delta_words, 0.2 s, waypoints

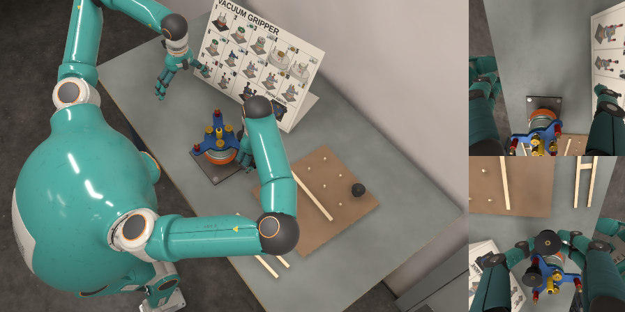R 51 1102 639, 1 100 0, -75 1 -66, 31, tips 0 -25 145, 12 24 146, -12 23 146. L -168 1121 931, -1 100 0, 82 1 57, 126, tips 0 84 140, 12 -83 141, -12 -83 141. Base. Camera 1284, 0 86 51, 100 0 0

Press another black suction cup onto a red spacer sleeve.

R left 28 up 10 near 3 tipleft 1 close 15t500507498i500496499m500494498 L up 1 tipaway 0t500501500i500501500m500500500 B500500500
